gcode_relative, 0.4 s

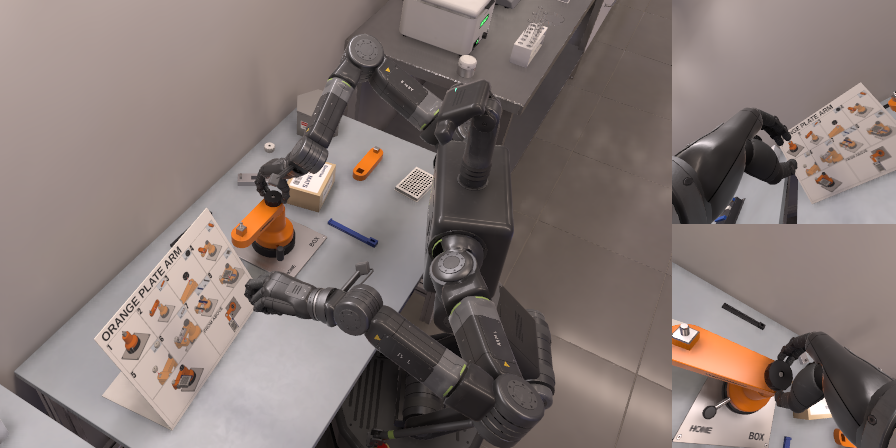R 483 -106 188, 0 0 -100, 85 -53 0, 45, tips 5 17 123, 25 77 125, 7 77 126, -9 41 56, -22 41 51. L 400 370 372, 51 -14 -85, -82 22 -53, 30, tips 15 -24 124, 24 -69 126, 6 -69 125, -10 -40 66, -22 -40 59. Base. Camera 222 1128 1423, 5 -69 -73, -99 -14 7

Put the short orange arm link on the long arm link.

T1 G91 G1 X0.0 Y0.0 Z0.0 A0.0 B0.0 C0.0 S62.7
T1 M100 (thumb) 6.9 -6.1 1.2
T1 M100 (index) -1.0 6.3 0.0
T1 M100 (middle) 0.0 6.5 -0.4
T1 M100 (ring) -1.0 -1.0 4.3
T1 M100 (little) 0.5 -2.0 6.8
